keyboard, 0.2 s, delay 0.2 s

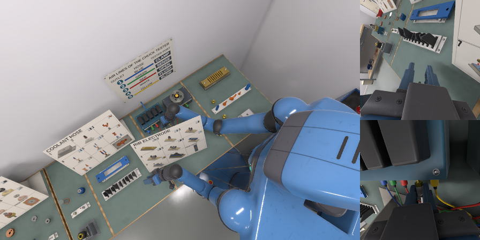R -166 1112 348, -38 91 -16, 75 41 52, 16. L -244 1052 -13, -79 58 -20, 39 74 55, 27. Base. Camera 1157, -4 94 33, 100 5 0

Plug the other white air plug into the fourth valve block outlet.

R> a3 w3 x16
